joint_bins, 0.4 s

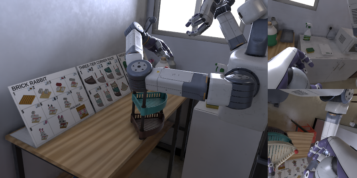R joints 139 20 -69 105 122 -88 -51, 317 25 558, 79 -2 -61, -47 62 -63, 30, tips 15 24 124, 24 69 125, 6 70 125, -10 40 66, -22 39 60. L joints 88 12 -64 72 134 -88 4, 432 -83 402, -77 -7 -63, -11 99 2, 29, tips 15 -17 124, 15 -77 126, 7 -44 74, -10 -40 66, -22 -39 59. Torso joints 731. Camera 32 1022 659, 44 -82 -36, -87 -49 6

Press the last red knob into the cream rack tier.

done
